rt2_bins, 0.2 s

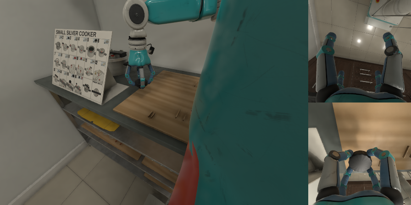R 361 -385 95, 0 0 -100, -71 71 0, 48, tips 0 -29 123, 31 0 123, 0 32 123, -30 0 123. L 302 298 149, 0 0 -100, -50 -87 0, 126, tips 0 73 123, 73 0 123, 0 -73 123, -73 0 123. Base. Head -60 38. Camera 119 -75 292, 39 -68 -62, -87 -50 0

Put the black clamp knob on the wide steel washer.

0 128 114 137 128 128 129 189 128 128 128 128 128 128 128 128 128 128 128 128 128 128 128 128 128 128 0 128 128 128 128 128 128 128 128 128 128 128 128 128 128 128 128 128
